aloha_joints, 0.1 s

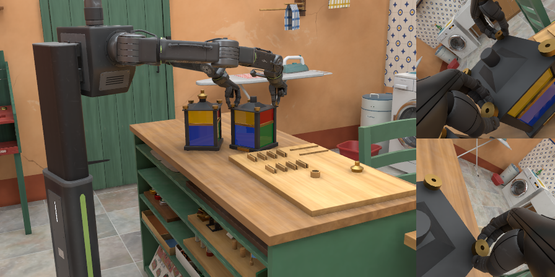R joints 85 36 -98 51 103 -43 -16, 702 -272 193, -1 -1 -100, 90 44 -1, 19, tips 13 23 104, 20 55 105, 5 54 105, -9 34 54, -18 33 49. L joints 80 -11 -93 65 44 -77 82, 559 -167 193, 0 0 -100, -100 1 0, 18, tips 13 -24 104, 20 -55 105, 5 -55 105, -8 -34 54, -18 -33 48. Torso joints 857. Base. Camera -747 -1565 572, 62 74 -26, 76 -65 -3
[1.394, -0.188, -1.628, 1.130, 0.775, -1.343, 1.434, 0.23, 0.013, -0.024, 0.104, 0.020, -0.055, 0.105, 0.005, -0.055, 0.105, -0.008, -0.034, 0.054, -0.018, -0.033, 0.048, 1.482, 0.627, -1.717, 0.888, 1.800, -0.748, -0.278, 0.23, 0.013, 0.023, 0.104, 0.020, 0.055, 0.105, 0.005, 0.054, 0.105, -0.009, 0.034, 0.054, -0.018, 0.033, 0.049, 0.857, 0.000, 0.000, 0.000]

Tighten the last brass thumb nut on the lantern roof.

[1.399, -0.052, -1.618, 1.229, 0.907, -1.044, 0.945, 0.04, 0.014, -0.029, 0.102, 0.019, -0.052, 0.104, 0.005, -0.052, 0.104, -0.008, -0.034, 0.052, -0.017, -0.033, 0.046, 1.635, 0.613, -2.010, 1.090, 1.368, -0.702, 0.740, 0.05, 0.013, 0.031, 0.102, 0.020, 0.053, 0.104, 0.005, 0.050, 0.104, -0.009, 0.033, 0.052, -0.017, 0.033, 0.047, 0.856, 0.000, 0.000, 0.000]
